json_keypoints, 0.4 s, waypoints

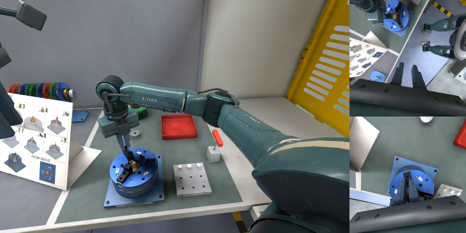R 521 -156 129, -2 0 -100, -1 -100 0, 9. L 398 31 379, 0 0 -100, -96 27 0, 22. Base. Head -37 34. Camera 100 -53 521, 66 -50 -57, -60 -80 0
{"right": {"points": [522.9, -156.9, 248.6, 521.3, -142.2, 128.7, 520.9, -170.7, 128.6]}, "left": {"points": [398.1, 31.2, 499.5, 378.3, 36.8, 379.4, 418.6, 25.7, 379.6]}, "base": [0.0, 0.0, 0.000], "head": [-0.648, 0.602]}

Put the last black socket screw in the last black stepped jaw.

{"right": {"points": [517.8, -157.6, 244.2, 517.0, -147.7, 124.2, 516.7, -167.7, 124.2]}, "left": {"points": [398.3, 31.1, 499.3, 378.5, 36.7, 379.3, 418.8, 25.5, 379.4]}, "base": [0.1, -0.2, 0.000]}
